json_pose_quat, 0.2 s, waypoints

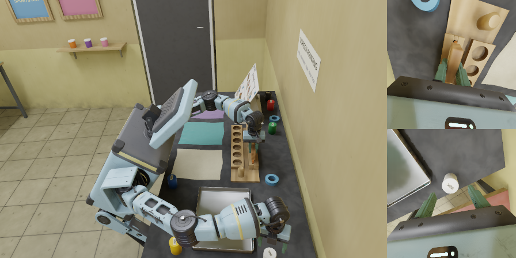R 654 -383 117, 1 0 -100, 97 -26 1, 76. L 613 191 102, 0 0 -100, -100 0 0, 21. Base. Camera 518 -1008 1112, -15 80 -58, 99 12 -9
{"right": {"position": [0.654, -0.383, 0.117], "rotation": [0.003, 0.794, 0.608, 0.002], "gripper": 0.076}, "left": {"position": [0.613, 0.191, 0.102], "rotation": [0.002, 0.708, -0.706, 0.001], "gripper": 0.021}, "base": [0.000, 0.000, 0.000]}

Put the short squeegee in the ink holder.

{"left": {"position": [0.613, 0.191, 0.099], "gripper": 0.001}}
